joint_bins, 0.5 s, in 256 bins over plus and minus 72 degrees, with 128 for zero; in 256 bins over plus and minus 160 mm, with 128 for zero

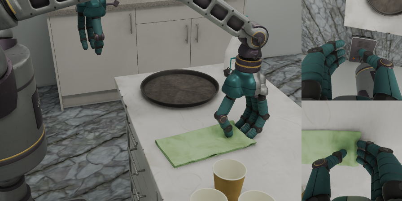R joints 0 69 -16 55 -6 58 -10, 858 -280 30, -7 -1 -100, 99 14 -7, 37, tips 0 -34 232, 37 31 234, 0 31 234, -37 31 234. L joints -6 13 -17 138 -33 30 118, 433 292 193, 0 0 -100, 15 -99 0, 52, tips 0 42 232, 37 -39 235, 0 -38 234, -37 -39 235. Torso joints 241. Camera 293 -1330 783, 20 85 -48, 97 -24 -3

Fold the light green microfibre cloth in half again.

128 126 128 133 128 125 128 29 128 132 128 128 123 128 128 123 128 128 123 128 128 128 128 128 128 128 128 65 128 128 128 128 128 128 128 128 128 128 128 128 128
